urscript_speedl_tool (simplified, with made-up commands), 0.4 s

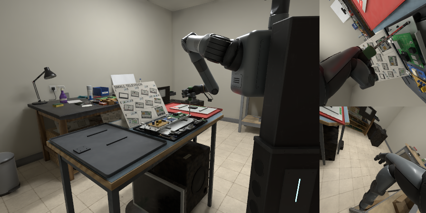R 983 187 1139, 0 100 0, -20 0 98, 96, tips 17 -26 116, 31 121 114, 6 122 115, -20 122 111. L 151 194 1193, -88 17 -45, 43 -17 -89, 0, tips 23 -35 94, 25 -44 67, 6 -39 65, -13 -38 59. Base. Camera 370, 0 22 98, 100 1 0

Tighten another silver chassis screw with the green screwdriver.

right: speedl(in_tool([0.000, 0.000, 0.000, 0.00, 0.00, 0.00]), a=5)
right: rq_move(0)
right: set_thumb([0.000, 0.000, 0.000])
right: set_index([0.000, 0.000, 0.000])
right: set_middle([0.000, 0.000, 0.000])
right: set_ring([0.000, 0.000, 0.000])
left: speedl(in_tool([-0.007, -0.047, -0.010, 0.68, -0.13, 0.11]), a=5)
left: rq_move(255)
left: set_thumb([0.000, 0.000, 0.000])
left: set_index([0.000, 0.000, 0.000])
left: set_middle([0.000, 0.000, 0.000])
left: set_ring([0.000, 0.000, 0.000])
set_base([0.000, 0.000, 0.000])
